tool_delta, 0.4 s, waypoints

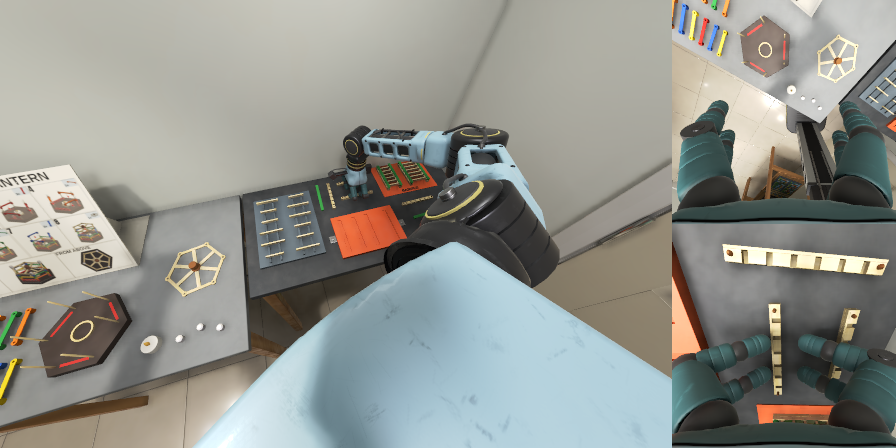R 64 622 541, 0 100 -1, -29 1 96, 23, tips 19 -19 109, 19 20 109, -19 21 109, -19 -21 109. L -520 250 77, 0 100 0, 69 0 73, 112, tips 19 66 131, 19 -66 131, -19 -66 131, -19 66 131. Base. Head -47 57. Camera 1430, 0 84 55, 100 0 0

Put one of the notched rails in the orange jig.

R499499511499500500499t500500499i500498499m500498500r500502500 L500500500500500500500 B500500500 E500500
